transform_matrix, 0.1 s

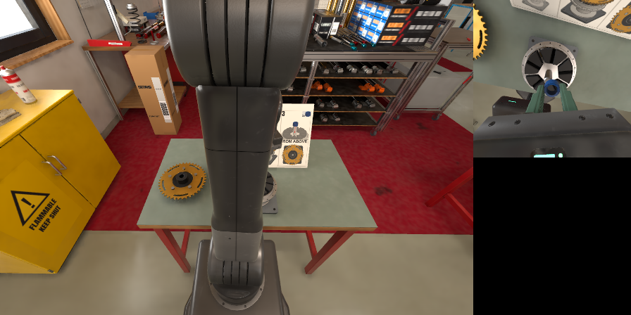R 375 -86 203, 0 0 -100, 30 -95 0, 28. Base. Head 0 45. Camera -88 0 693, 71 0 -71, 0 -100 0
matrix: 0.954 0.301 -0.001 0.375 0.301 -0.954 -0.003 -0.086 -0.002 0.002 -1.000 0.203; gripper: 0.028
base: 0.000 0.000 0.000
head: 0.002 0.786

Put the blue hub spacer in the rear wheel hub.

matrix: 0.954 0.301 -0.002 0.372 0.301 -0.954 0.004 -0.077 -0.001 -0.004 -1.000 0.193; gripper: 0.018
